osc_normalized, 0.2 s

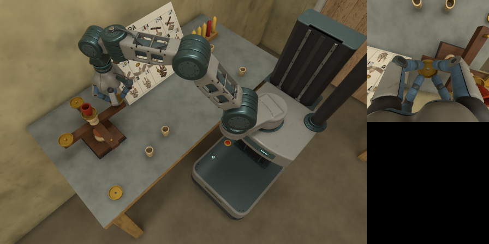R 474 -435 192, 0 0 -100, 88 -47 0, 34, tips 0 -26 155, 26 0 156, 0 27 155, -26 0 155. Base. Camera 688 142 938, -37 -36 -86, -71 70 1

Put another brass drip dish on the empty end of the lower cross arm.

[-0.016, 0.008, -0.034, 0.000, 0.000, 0.000, 0.76, 0.000, 0.000, 0.000, 0.000, 0.000, 0.000, 0.000, 0.000, 0.000, 0.000, 0.000, 0.000, 0.000, 0.000, 0.000]
